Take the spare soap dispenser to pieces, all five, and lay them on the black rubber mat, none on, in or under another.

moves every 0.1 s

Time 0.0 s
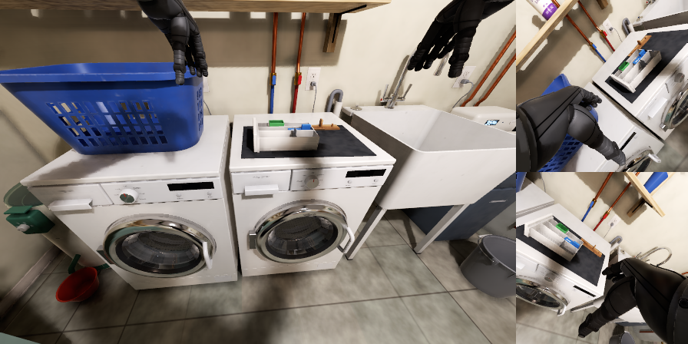C536 R575507336500600500512500599081t513490603i518589604m503590605r489590602l476588586e597496250 L470510343500600500488500401081t513510603i518411604m503410605r489410602l476412586e416494271

R500499499 L500499499
R500497499 L500498499
R500493499e500494501 L500493499e501494501
R499486499e500486501 L500486499e500486501
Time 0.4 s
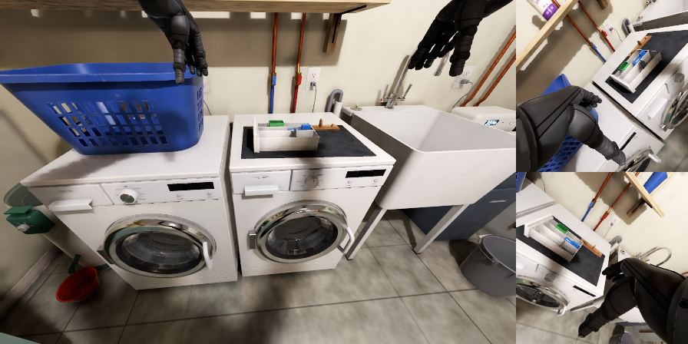C536 R575506336500600500512500599081t513490603i518589604m503590605r489590602l476588586e596497250 L470510343500600500488500401081t513510603i518411604m503410605r489410602l476412586e416494271

R499478498e500478501 L500477499e500478501
R499470498e499473501 L499471498e501473501
R500466498e497471502 L499466498e503471501
R500467499e497471502 L499467499e503471501
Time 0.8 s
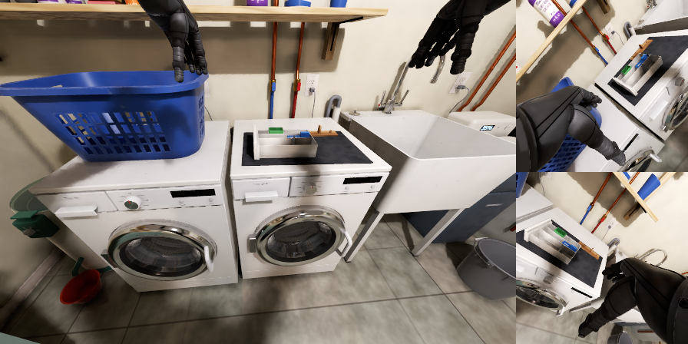C536 R575505336500600500512500599081t513490603i518589604m503590605r489590602l476588586e596497250 L470509343500600500488500401081t513510603i518411604m503410605r489410602l476412586e416495271

R500470499e498472502 L500470499e502472501
R500472499e499473502 L500472499e501473501
R500472499e500473502 L500472499e501473501
R500472499e500473501 L500472499e500473501
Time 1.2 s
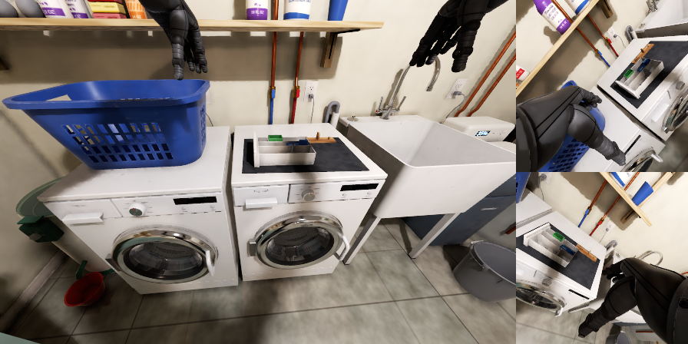C536 R575505336500600500512500599081t513490603i518589604m503590605r489590602l476588586e596497250 L470508343500600500488500401081t513510603i518411604m503410605r489410602l476412586e417494271

R499472499e500473501 L500473499e500472501
R499472499e500472501 L499472499e500472501
R499472499e500472501 L499472499e500472500
R500472499e500472501 L499472498e500472501
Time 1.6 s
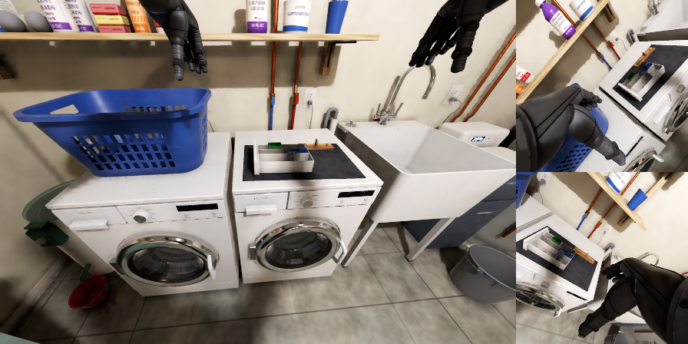C536 R575505336500600500512500599081t513490603i518589604m503590605r489590602l476588586e596497251 L470509343500600500488500401081t513510603i518411604m503410605r489410602l476412586e417495271

R500472499e500472501 L500472498e500472501
R500474498e501473500 L500474498e499473501
R500479498e503475499 L500479499e498475501
R500486498 L500487499
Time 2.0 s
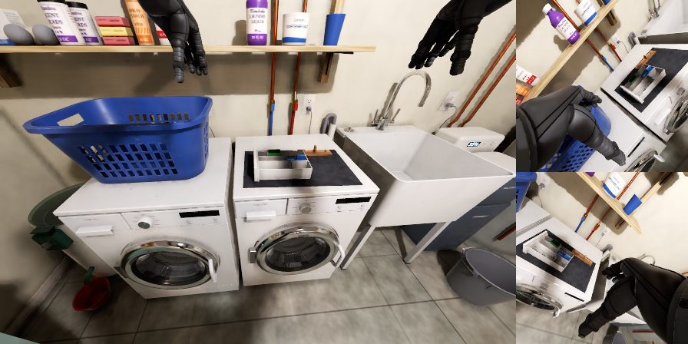C536 R575506336500600500512500599081t513490603i518589604m503590605r489590602l476588586e596497250 L470510343500600500488500401081t513510603i518411604m503410605r489410602l476412586e416495271

R500493499
hold
hold
hold
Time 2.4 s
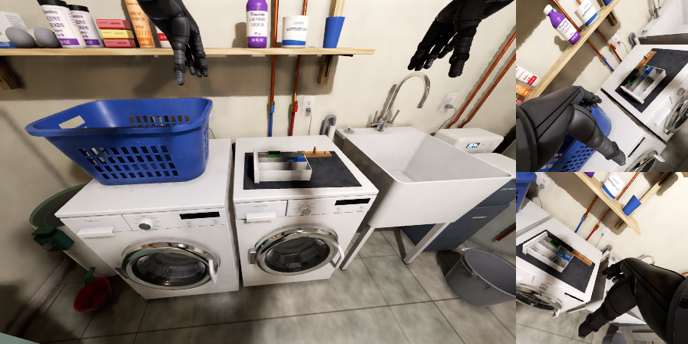C536 R575507336500600500512500599081t513490603i518589604m503590605r489590602l476588586e597496250 L470510343500600500488500401081t513510603i518411604m503410605r489410602l476412586e416494271

hold
R499499498
B503498501
B509494502
B518489504
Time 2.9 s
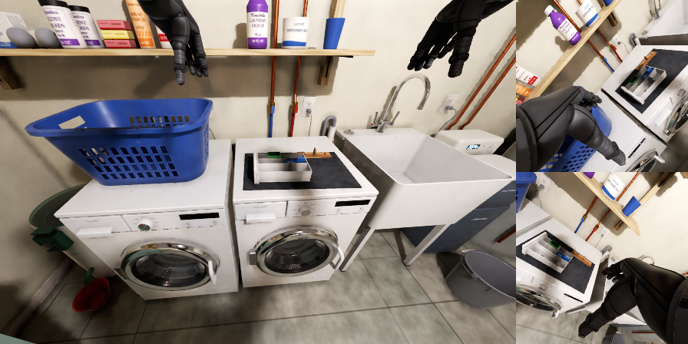C536 R575506337500600500512500599081t513490603i518589604m503590605r489590602l476588586e597496250 L470510343500600500488500401081t513510603i518411604m503410605r489410602l476412586e416494271

B527485505
B536480507
L502500502 B543476508
B548472510
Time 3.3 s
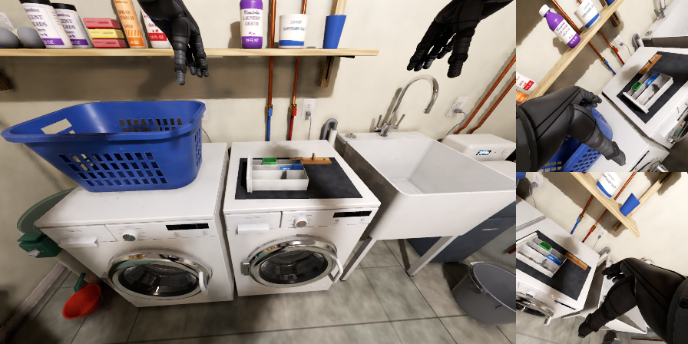C536 R575507337500600500512500599081t513490603i518589604m503590605r489590602l476588586e595496248 L470510343500600500488500401081t513510603i518411604m503410605r489410602l476412586e415494269

B553470511
B556468511
B558467511
B558467512
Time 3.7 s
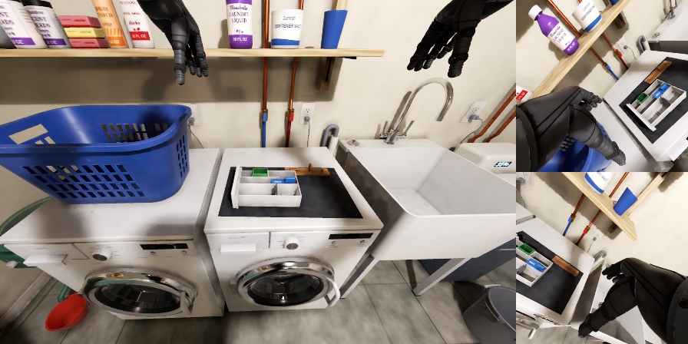C536 R575507337500600500512500599081t513490603i518589604m503590605r489590602l476588586e594496247 L470510343500600500488500401081t513510603i518411604m503410605r489410602l476412586e414494268

B557468512
B555469511
B551471510
B546474509
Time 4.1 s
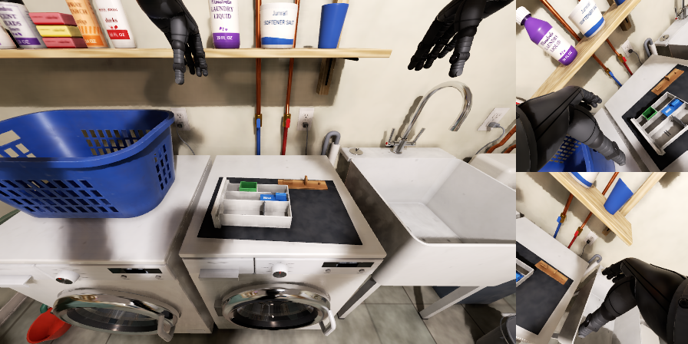C536 R575507336500600500512500599081t513490603i518589604m503590605r489590602l476588586e595496247 L470510343500600500488500401081t513510603i518411604m503410605r489410602l476412586e414494268

B539477508
B532481506
B524486505
B515492503
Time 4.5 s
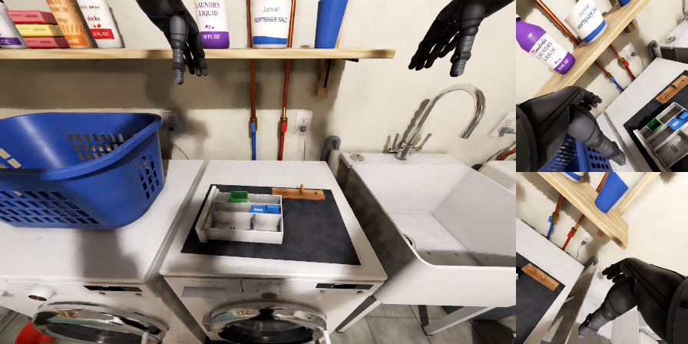C536 R575507336500600500512500599081t513490603i518589604m503590605r489590602l476588586e595496248 L470510342500600500488500401081t513510603i518411604m503410605r489410602l476412586e414494269

B506496501
hold
hold
hold
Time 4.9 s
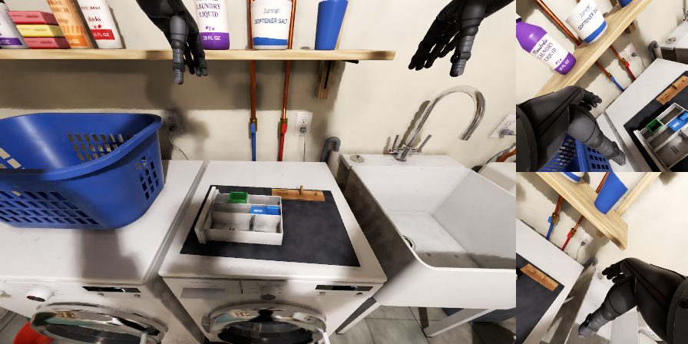C536 R575506336500600500512500599081t513490603i518589604m503590605r489590602l476588586e597496250 L470510342500600500488500401081t513510603i518411604m503410605r489410602l476412586e416494271

hold
hold
hold
hold
